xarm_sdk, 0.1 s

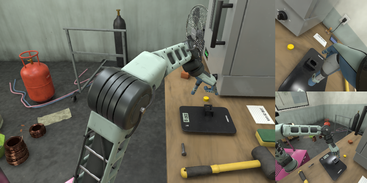R 886 -46 121, 0 0 -100, 71 -71 0, 60, tips 12 -10 103, 13 88 104, 5 37 67, -9 33 60, -18 32 56. Camera 210 -440 626, 52 65 -55, 77 -64 -3
arm.set_servo_cartesian([885.9, -46.0, 121.5, -179.7, 0.1, 44.8])
arm.set_gripper_position(630)
arm.move_thumb(12.3, -9.8, 103.4)
arm.move_index(13.0, 87.9, 104.2)
arm.move_middle(4.7, 37.0, 66.5)
arm.move_ring(-8.7, 32.9, 59.7)
arm.move_little(-18.0, 32.2, 55.9)

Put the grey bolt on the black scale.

arm.set_servo_cartesian([884.4, -46.6, 121.3, -179.7, 0.0, 44.8])
arm.set_gripper_position(611)
arm.move_thumb(12.4, -8.6, 103.9)
arm.move_index(12.4, 86.5, 104.7)
arm.move_middle(4.7, 35.9, 62.9)
arm.move_ring(-8.6, 33.2, 56.9)
arm.move_little(-18.0, 32.6, 51.4)
